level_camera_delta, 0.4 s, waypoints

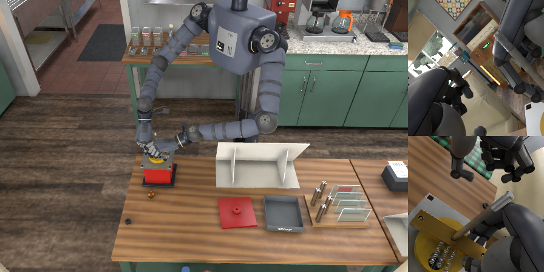R -248 1036 1101, 5 100 -2, -4 -2 -100, 17, tips 16 30 124, 24 62 125, 6 62 125, -10 43 56, -22 42 51. L -217 995 1002, -50 84 -22, 83 53 16, 27, tips 16 -18 106, 16 -76 107, 6 -44 74, -10 -40 66, -21 -39 60. Base. Camera 2000, 1 65 76, 100 -1 0

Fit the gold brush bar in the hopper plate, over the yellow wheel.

R500509500499501499485t502528489i497485494m500486494r500500500l501499501 L500500500500500500499t500500500i500500500m500500500r500500499l500500500 B500500501
